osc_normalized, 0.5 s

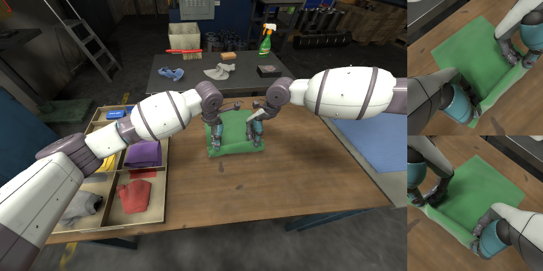R 603 -284 843, -58 0 -82, 80 18 -57, 1, tips 22 49 152, 29 71 154, 6 69 153. L 600 -108 843, -58 0 -82, -80 18 57, 3, tips 23 -46 153, 29 -71 154, 6 -69 153. Base. Head -6 50. Camera 205 -8 1408, 63 -6 -77, -10 -100 0

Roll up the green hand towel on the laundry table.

[0.099, 0.004, -0.050, -0.003, 0.201, -0.001, 1.00, 0.000, 0.000, 0.000, 0.000, 0.000, 0.000, 0.000, 0.000, 0.000, 0.099, -0.005, -0.046, 0.008, 0.205, 0.006, 1.00, 0.001, -0.006, -0.003, 0.000, 0.006, 0.004, -0.001, 0.008, 0.000, 0.000, 0.000, 0.000, 0.000, 0.000]
